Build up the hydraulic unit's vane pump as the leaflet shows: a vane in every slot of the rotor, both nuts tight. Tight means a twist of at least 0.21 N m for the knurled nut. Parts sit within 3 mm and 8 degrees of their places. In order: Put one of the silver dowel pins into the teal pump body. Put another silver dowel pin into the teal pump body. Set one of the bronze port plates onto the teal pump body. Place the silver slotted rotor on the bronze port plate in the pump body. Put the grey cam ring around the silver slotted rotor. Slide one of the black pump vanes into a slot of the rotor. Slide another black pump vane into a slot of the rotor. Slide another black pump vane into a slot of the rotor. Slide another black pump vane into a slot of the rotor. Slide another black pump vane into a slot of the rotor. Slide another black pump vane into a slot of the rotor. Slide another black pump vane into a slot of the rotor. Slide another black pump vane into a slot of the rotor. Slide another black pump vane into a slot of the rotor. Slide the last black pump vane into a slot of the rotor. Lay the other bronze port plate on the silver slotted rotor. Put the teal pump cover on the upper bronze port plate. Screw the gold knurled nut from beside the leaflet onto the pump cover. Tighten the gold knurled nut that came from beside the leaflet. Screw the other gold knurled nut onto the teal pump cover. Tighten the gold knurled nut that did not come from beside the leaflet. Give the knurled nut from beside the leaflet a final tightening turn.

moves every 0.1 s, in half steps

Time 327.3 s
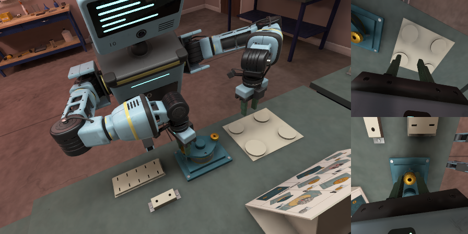C542 R485646359500600500444500583031e410592341 L551635390500600500586500552044e587586458

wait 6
R500502500
R500500500500500500515
R500500500500500500509
hold
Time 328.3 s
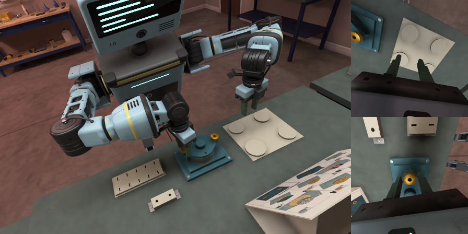C542 R485646359500600500444500583040e410591341 L552635390500600500586500552044e587586458

hold
R500500500500496500500
R500500500500480500500
R500500500500458500500
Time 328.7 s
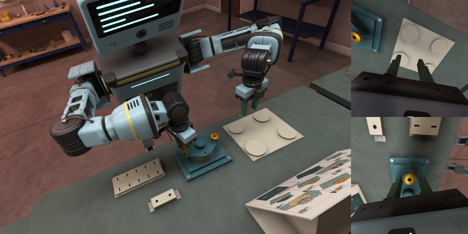C542 R485646359500600500435500576040e410592341 L552635390500600500586500552044e587586458

R500500500500434500500
R500500500500416500500
R500500500500406500500
R501500502500406500500
